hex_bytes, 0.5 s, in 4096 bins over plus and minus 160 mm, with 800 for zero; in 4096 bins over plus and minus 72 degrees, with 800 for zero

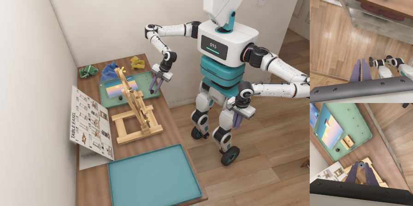R -91 907 1074, -48 87 -10, 80 38 -46, 26. L 358 933 760, 0 100 0, -63 0 77, 6. Base. Camera 1042, -6 69 72, 100 9 0

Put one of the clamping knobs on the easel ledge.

6909197BA920725642D0F800800800800800800EFE800800800
